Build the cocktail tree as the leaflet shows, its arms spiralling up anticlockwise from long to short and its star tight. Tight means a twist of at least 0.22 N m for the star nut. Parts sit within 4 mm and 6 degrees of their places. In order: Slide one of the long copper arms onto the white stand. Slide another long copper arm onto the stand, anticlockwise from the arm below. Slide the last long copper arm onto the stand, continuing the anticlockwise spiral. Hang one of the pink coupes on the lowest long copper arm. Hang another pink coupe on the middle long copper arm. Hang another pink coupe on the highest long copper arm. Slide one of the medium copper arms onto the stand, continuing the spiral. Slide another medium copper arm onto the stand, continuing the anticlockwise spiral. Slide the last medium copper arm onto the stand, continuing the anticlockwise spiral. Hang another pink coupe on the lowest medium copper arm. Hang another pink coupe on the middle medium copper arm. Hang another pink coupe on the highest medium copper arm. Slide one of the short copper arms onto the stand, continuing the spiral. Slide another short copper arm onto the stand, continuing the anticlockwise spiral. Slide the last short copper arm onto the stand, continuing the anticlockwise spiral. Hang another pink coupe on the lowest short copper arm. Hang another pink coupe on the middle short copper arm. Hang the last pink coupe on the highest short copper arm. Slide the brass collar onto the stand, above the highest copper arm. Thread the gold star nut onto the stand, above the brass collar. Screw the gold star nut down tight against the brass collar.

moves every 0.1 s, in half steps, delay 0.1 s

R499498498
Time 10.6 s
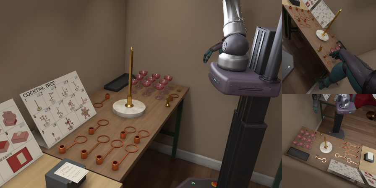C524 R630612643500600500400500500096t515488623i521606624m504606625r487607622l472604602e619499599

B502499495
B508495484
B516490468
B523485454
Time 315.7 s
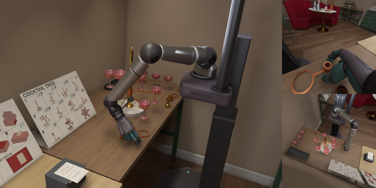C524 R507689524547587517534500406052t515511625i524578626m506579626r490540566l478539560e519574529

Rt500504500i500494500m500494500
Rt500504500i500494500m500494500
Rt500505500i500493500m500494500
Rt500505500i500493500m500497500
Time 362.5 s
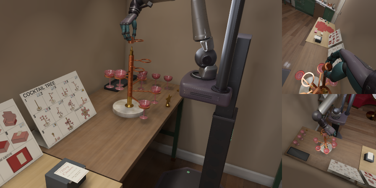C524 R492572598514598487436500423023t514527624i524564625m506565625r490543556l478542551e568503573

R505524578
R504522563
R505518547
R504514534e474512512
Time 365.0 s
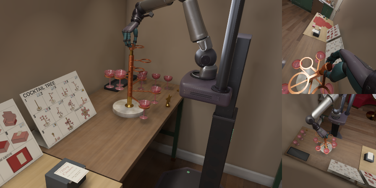C524 R493585614509599490434499425023t515527624i523564625m506565625r490543556l478542551e558507580

R503504505500490500500
R503508503
R504510501
R504510499
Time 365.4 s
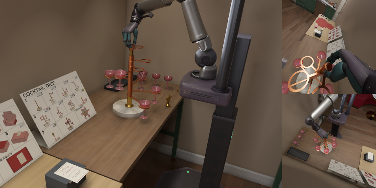C524 R493587615510599491438499422023t515527624i523564625m506565625r490543556l478542551e557508581

R504512499
R502514499
R502516499
R502518499
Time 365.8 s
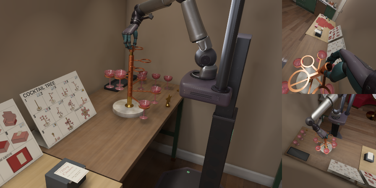C524 R493589615510599491438499422023t515527624i523564625m506565625r490543556l478542551e556509581

R502518499
R502518499
R502516499
R502516499
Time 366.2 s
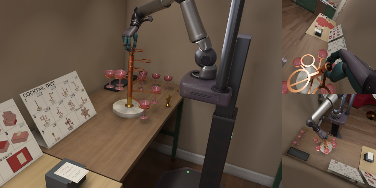C524 R493592615510599491438499422023t515527624i523564625m506565625r490543556l478542551e555509581

R502514500
R502510500
R500506500
hold
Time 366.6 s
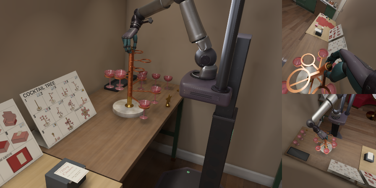C524 R493594615510599491438499422023t515527624i523564625m506565625r490543556l478542551e554510582

hold
R502502499
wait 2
Rt501515496i499491497m500494498
Rt501500500i500499500m500499500
Rt500498500i500502500m500502500
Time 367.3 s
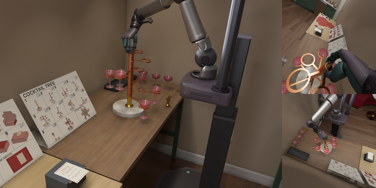C524 R493594615510599491438499422024t515526624i524564625m506565625r490543556l478542551e554510582

Rt500496500i500504500m500505500
Rt500492500i500511500m500511500r500499502l500499501
Rt500479500i500523500m500524500r501497503l501498505
Rt500482500i500519500m500518500r500498506l500499504
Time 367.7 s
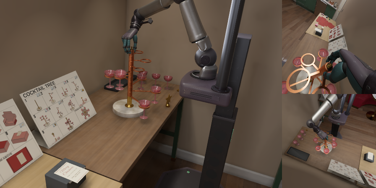C524 R493595615510599491438499422038t515519624i524572626m506573625r490542557l478541551e554510582

Rt500489500r500499504l501498504
Rt500498500i500502500m501501500r500500503l500499504
Rr500500502l501499504
Rt500501500r500500502
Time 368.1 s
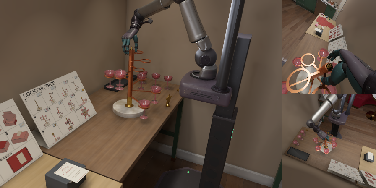C524 R493595615510599491438499422068t515505624i524588626m506588625r490540562l479539557e554510582

Rr500500502
Rr500500502
Rr500500502
R502500500
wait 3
R504490501
R504478499
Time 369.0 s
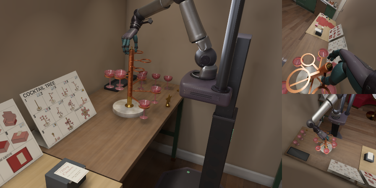C524 R493595615510599491438499422067t515506624i524587626m507587625r490540566l479539559e554510582

R502462499e507494489
R502450500
R503438513502504500500
R506434533502508500500
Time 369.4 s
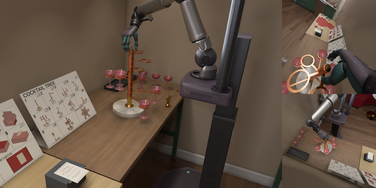C524 R493589615509599491438499422067t515506624i524587626m507587625r490540566l479539559e556509581

R512454565502518500500
R515482595502526500500t500495500i500506500m500506500
R520508615501532502500t500486500i500511500m500514500
R522518621503534503500e473524547
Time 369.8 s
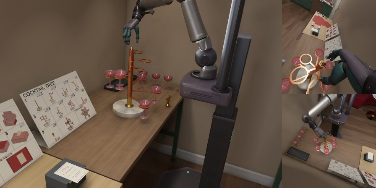C524 R494582626508599491430500429072t515503624i524591626m507591626r490540566l479539559e556510585

R522522621503534503500i500507500
R519524618503534503500i500505500
R519526618503534503500
R519526618506536501500
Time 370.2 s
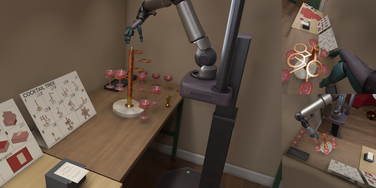C524 R497585644506599491418499442094t515492624i524601626m507601625r490540566l479539559e552513592

R522530615506536501500e480534555
R523536611504536501500
R525542612504536501500
R525546612504536501500
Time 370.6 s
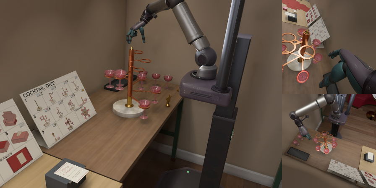C524 R500590664503600493408500461095t515492624i524602626m507601625r490540566l479539559e549519601

R526552608506536501500
R523556603504538501500e487544557
R524560601504538501500e488548555
R521564603504538501500e489554557
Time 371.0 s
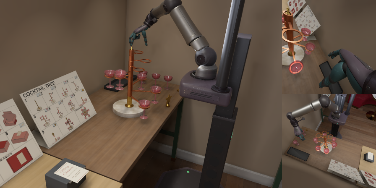C524 R504599683501600494402500481095t515492624i524602626m507601625r490540566l479539559e548526612

R521566603504538501500e493556558
R520568600504538501500e496558557
R521568594504538499500e497558553
R524570591504538499500e500560549
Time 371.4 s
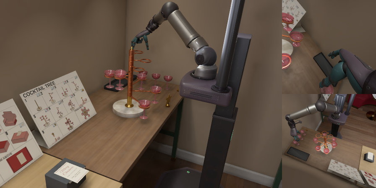C524 R508612703500600495400500507095t515492624i524602626m507601625r490540566l479539559e546538624

R523570588504538499500e500560548
R521572588504538501500e502564548
R520574590504538499500e504570549
R520578590504538499500e508578550
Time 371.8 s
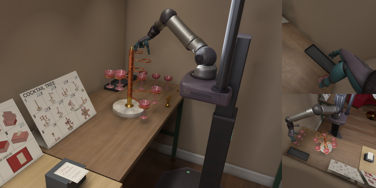C524 R511624719500600497404501529095t515492624i524602626m507601625r490540566l479539559e547549633

R519582587504536499500e510584548
R518586583504534501500e513590547
R516592574504532501500
R514596566502528499500
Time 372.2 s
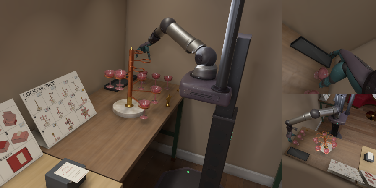C524 R514637732500600498411501546095t515492624i524602626m507601625r490540566l479539559e548560639

R510596550502522499500
R506590534502514500500
R504578517502508500500
R503566505
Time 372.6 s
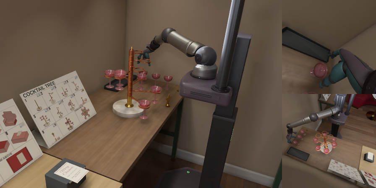C524 R516653742500600498418501558095t515492624i524602626m507601625r490540566l479539559e552575646

R500548498502502500500
R501532496
R503516497
R503506497
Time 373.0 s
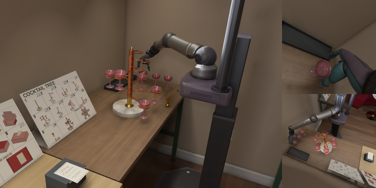C524 R516663743500600499420501559095t515492624i524602626m507601625r490540566l479539559e553582647

hold
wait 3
R499496496
hold
R497496495
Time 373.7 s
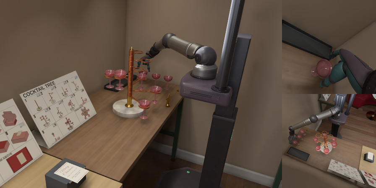C524 R516664743500600499420500559095t515492624i524602626m507601625r490540566l479539559e554582648

hold
hold
R501498496
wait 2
R501500496
R502506499
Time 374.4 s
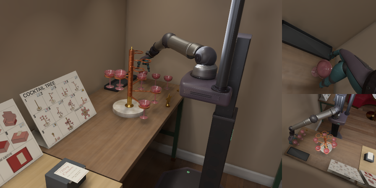C524 R516664743500600499420500559095t515492624i524602626m507601625r490540566l479539559e553582647

R502514499
R500522498
R500526498
R500526498
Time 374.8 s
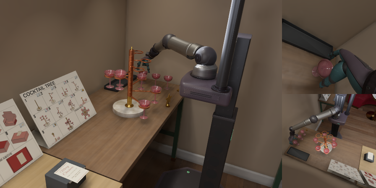C524 R516667743500600499420501559095t515492624i524602626m507601625r490540566l479539559e554584648

R502522499
R500514498
R500506498
R501502496
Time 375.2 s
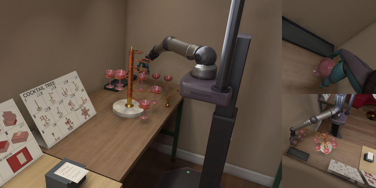C524 R516670743500600499420501559095t515492624i524602626m507601625r490540566l479539559e555587648

hold
hold
hold
Rt500506500i500497500m500495500
hold
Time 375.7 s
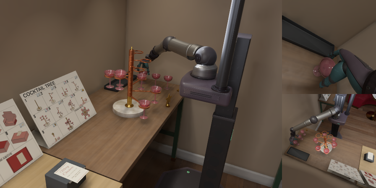C524 R516671743500600499420500559093t515493624i524601626m507600625r490540566l479539559e555587648

Rt500505500i500497500m500495500
Rt500505500i500497500m500495500
Rt500506500i500496500m500495500
Rm500495500
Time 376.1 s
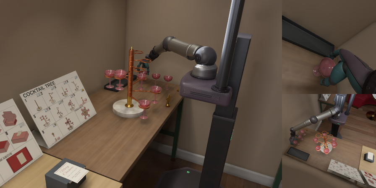C524 R516671743500600499420500559081t515499624i524597626m507594625r490540566l479539559e555587648

Rt500505500i500497500m500495500
Rt500505500i500497500m500495500
Rt500505500i500497500m500495500
Rt501500500i500497500m499500500
Rt500499500i500497500m500501500
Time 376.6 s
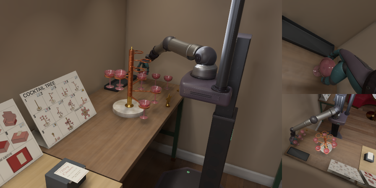C524 R516671743500600499420500559070t515505624i523592626m507589625r490540566l479539559e555587648

Ri500497500
Ri500497500
Ri500497500
Ri500497500
Rt500504501i500501500m500498500
Rt500510500i500499500m500496499r500500498l500501499
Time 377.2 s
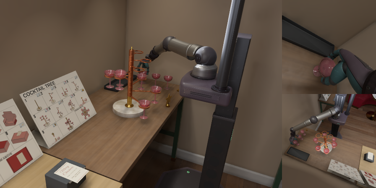C524 R516671743500600499420500559070t515504624i523588626m506590625r490540566l479539559e555587648

R500494498t500514500i500496500m500494499r500500497l500500497
R500488498t500512500i500494500
R501478496500498500500i500493500m500493500r500500497l501500497
R503470495r500500497
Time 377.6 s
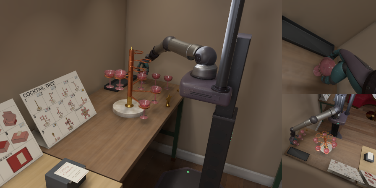C524 R516670743500600499420501559067t515507625i524588626m507589625r490540563l479539557e555587648

R503460495500496500500l501501498
R503452495500494500500r500500497l500500498e493472494
R504442493500494500500e489468493
R506434493500494500500i499495500r500501497l500500498
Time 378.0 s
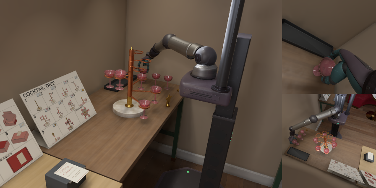C524 R516664742500600499418501557066t515507625i524588626m507589625r490540559l479539554e553581647

R506424491500492500500
R506410491500490500500
R505406487500490500500t501511499r500501499l500501499
R504404483500490500500
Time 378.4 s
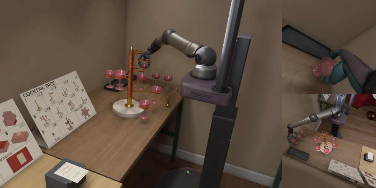C524 R517653742500600499416500554066t515507625i523588625m507589625r490541557l479540552e553575646

R502406476500488500500
R504406470500486500500r499501499l500501499
R504410462500484500500
R503412455500484500500e488434468
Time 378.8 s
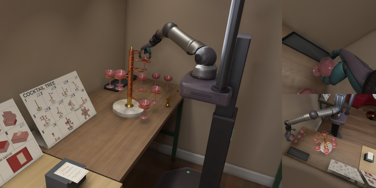C524 R517637739500600499412500548066t515507624i523588625m507588625r490542557l479541551e552564644

R501416447500484500500e485434461
R499420440500484500500e484432457
R499424432500482500500e489432454
R500428428500482500500e492432452
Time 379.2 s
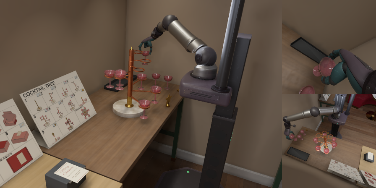C524 R518622729500600500408500539066t515507624i523588625m507588625r490542556l478541551e550549635

R501432424498480500500e495432449
R503432422498482500500e497434448
R505432423498482500500e499436446
R505434423500482500500
